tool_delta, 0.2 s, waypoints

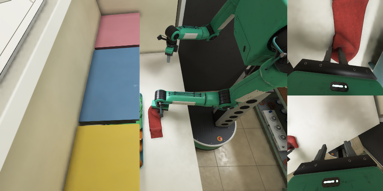R 128 826 788, 0 100 -1, 39 1 92, 60. L 40 998 439, 0 100 0, -98 0 19, 22. Base. Camera 1027, -7 86 50, 100 8 0

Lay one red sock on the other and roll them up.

R500500500 L501510500500500500494 B500500500
